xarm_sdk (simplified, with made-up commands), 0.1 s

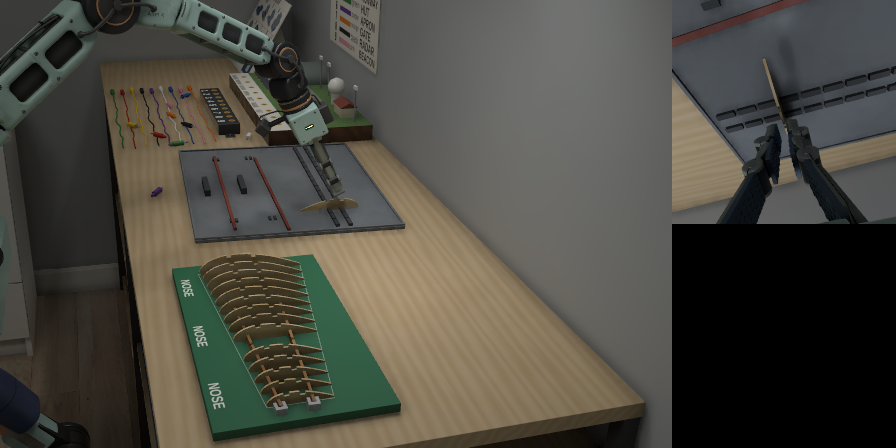R 713 235 914, 43 -2 -90, 6 100 0, 11. Base. Camera 253 -1248 1537, 27 87 -42, 96 -29 3
arm.set_servo_cartesian([713.2, 235.0, 914.1, 179.9, 25.2, 176.6])
arm.set_gripper_position(68)
base.move(0.0, 0.0, 0.0)

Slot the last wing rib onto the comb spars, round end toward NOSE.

arm.set_servo_cartesian([713.1, 234.9, 912.2, 179.8, 25.2, 176.5])
base.move(0.0, 0.3, 0.0)
